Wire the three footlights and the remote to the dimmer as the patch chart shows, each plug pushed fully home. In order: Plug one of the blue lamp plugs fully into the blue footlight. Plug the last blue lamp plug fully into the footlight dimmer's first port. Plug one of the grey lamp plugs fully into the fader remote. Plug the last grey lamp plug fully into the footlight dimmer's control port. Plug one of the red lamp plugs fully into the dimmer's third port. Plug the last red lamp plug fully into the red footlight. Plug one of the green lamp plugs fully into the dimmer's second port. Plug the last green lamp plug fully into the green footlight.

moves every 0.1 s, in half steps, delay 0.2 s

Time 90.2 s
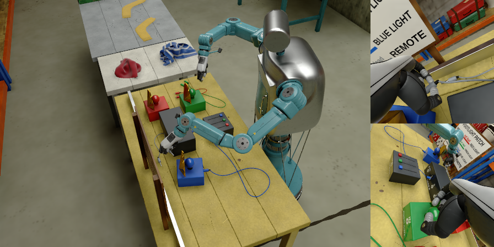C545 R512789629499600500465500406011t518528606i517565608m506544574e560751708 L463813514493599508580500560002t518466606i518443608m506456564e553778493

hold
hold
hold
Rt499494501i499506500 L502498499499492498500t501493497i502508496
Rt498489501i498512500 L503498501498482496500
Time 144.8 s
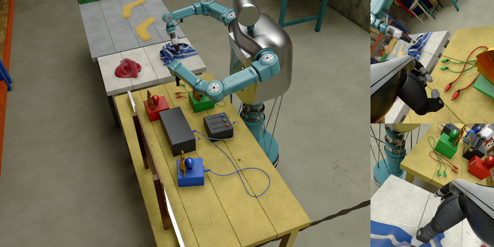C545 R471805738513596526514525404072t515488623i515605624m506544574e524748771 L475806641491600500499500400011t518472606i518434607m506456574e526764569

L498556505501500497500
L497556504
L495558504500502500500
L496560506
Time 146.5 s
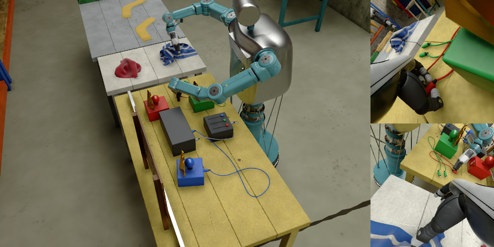C545 R471805739513596526514525404072t515488623i515605624m506544574e524748771 L474837644495600500498500400009t518470606i518436607m506456574e529778581

Lt500499500
Lt500502499i499500500
Lt500499498i500501499m500500498
Lt501495497i501504497m500500497
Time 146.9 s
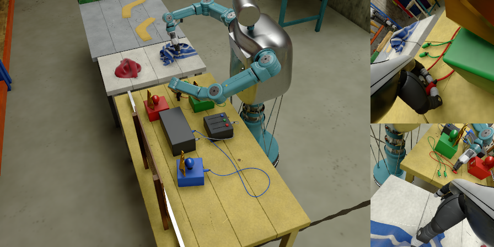C545 R471805739513596526514525404072t515488623i515605624m506544574e524748771 L474837644494600500498500400004t518467607i519440608m506456574e529778581

Lt501493497i501506497
L500502500m500500497
Lt501493498i501507498m500500497
Lm500500497
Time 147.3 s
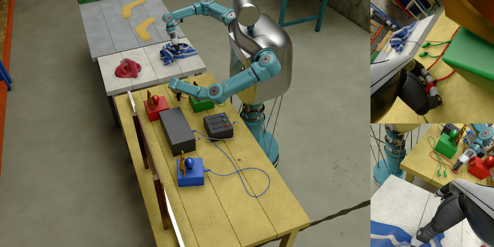C545 R471805738513596526514525404072t515488623i515605624m506544574e524748771 L474837644495600500498500400003t518466605i519441606m506456572e529778581

Lm500500497
Lt501492497i501507498m500500497
L500498500m500500497
L500492500e495490494
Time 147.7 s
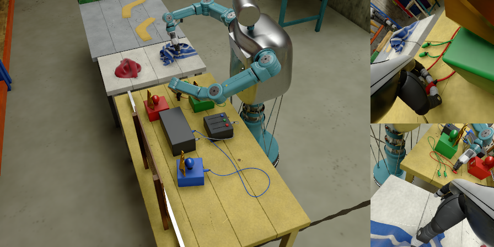C545 R471805739513596526514525404072t515488623i515605624m506544574e524748771 L474837644495600500498500400002t518466606i519442607m506456568e529778581

L500480500m500500497
L502464499
L501456497
L500454500i501507496m500499499
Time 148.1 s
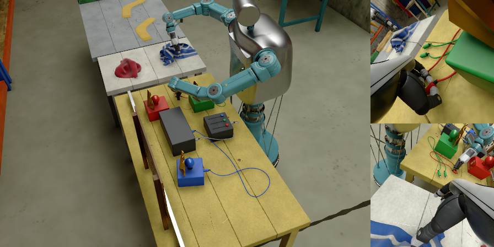C545 R471805738513596526514525404072t515488623i515605624m506544574e524748771 L474835644494600500498500400001t518466606i519442608m506456565e529776580

L498462501
L498478501
hold
hold
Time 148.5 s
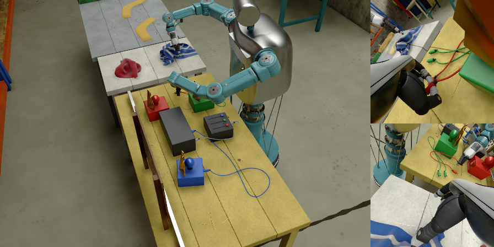C545 R471805738513596526514524404072t515488623i515605624m506544574e524748771 L474827644494600500498500400002t518466606i518442608m506456563e528773577

hold
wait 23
L499478512500502500500
L497456521500504500500
L496442529501506502500
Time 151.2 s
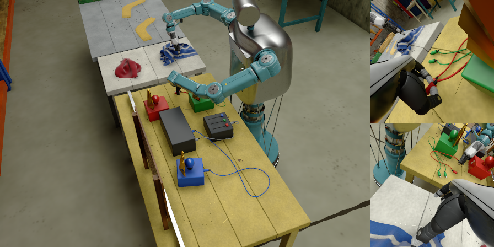C545 R471805738513596526514525404072t515488623i515605624m506544574e524748771 L474825644495600500498500400002t518466606i518442607m506455563e527772577

L498440532501506502500e483458515
L501436535e478444511
L506436535499504503500e480440505
L520436532500504504500e486442494
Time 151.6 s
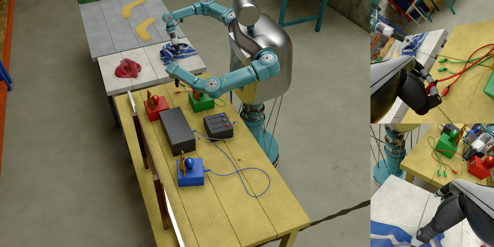C545 R471805738513596526514525404072t515488623i515605624m506544574e524748771 L473812650493600501494500400002t518466606i518442607m506455563e524766580

L534438528502502504500e493448481
L549438523503502505500
L557438521501502506500
L560438522501500506500
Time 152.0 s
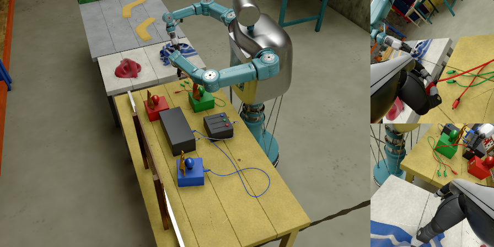C545 R471805739513596526514524404072t515488623i515605624m506544574e524748771 L477800656491600501492500400002t518466606i518442607m506455563e521754578

L561440524501500506500
L560438522501500506500
L553436518501498506500e502452490
L545432514501498506500e502448495
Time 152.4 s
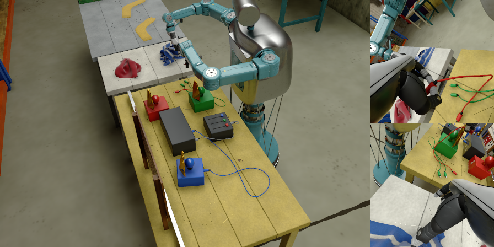C545 R471805738513596526514524404072t515488623i515605624m506544574e524748771 L491785662485599501491500400002t518466606i518442607m506455563e521746573

L537430511502500508500e503452496
L529430508502498508500
L522428505500498509500
L519430502500498509500
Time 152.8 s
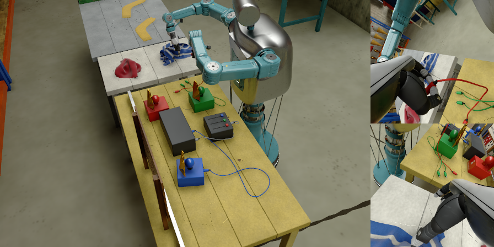C545 R471805739513596526514524404072t515488623i515605624m506544574e524748771 L500771665479598502493500400002t518466606i518442607m506455563e522736571

L516432501500498509500
L512436497502498508500
L509440496502498508500
L505442497502498508500
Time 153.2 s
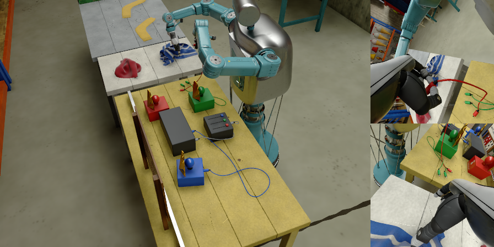C545 R471805739513596526514524404072t515488623i515605624m506544574e524748771 L503757665472596501494500400002t518466606i518442607m506455563e523726572

L502444499499500507500e512462503
L500448500499500507500
L500448500501498506500
L502448499501498506500
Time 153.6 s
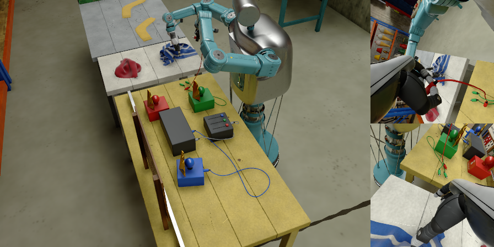C545 R471805739513596526514525404072t515488623i515605624m506544574e524748771 L504743664466594502495500400002t518466606i518442607m506455563e525718572

L502448499501500506500
L502452499501500506500
L499458498499498507500
L500476500
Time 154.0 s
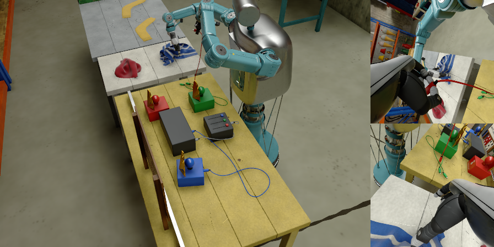C545 R471805739513596526514525404072t515488623i515605624m506544574e524748771 L505732664462592502496501400002t518466606i518442607m506455563e527712573

hold
hold
L499500498
hold
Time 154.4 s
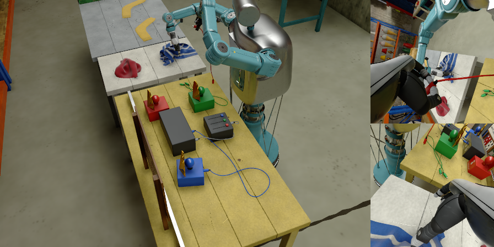C545 R471805739513596526514525404072t515488623i515605624m506544574e524748771 L505727664459591501497500400002t518466606i518442607m506455563e529709574

hold
hold
L499500498
hold
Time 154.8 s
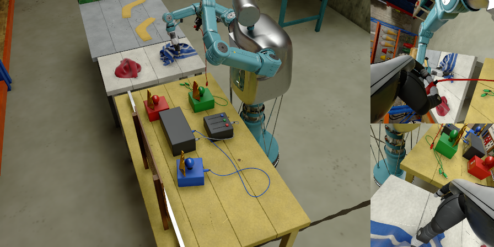C545 R471805738513596526514525404072t515488623i515605624m506544574e524748771 L504727664459591501497500400002t518466606i518442607m506455563e529709574

hold
hold
hold
hold
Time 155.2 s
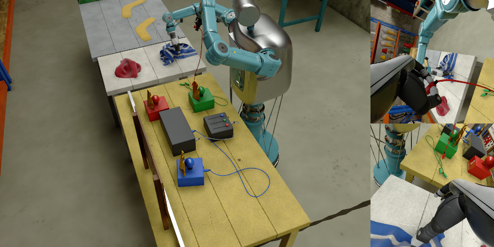C545 R471805738513596526514525404072t515488623i515605624m506544574e524748771 L504727664459591501497500400002t518466606i518442607m506455563e529709574

hold
hold
hold
hold
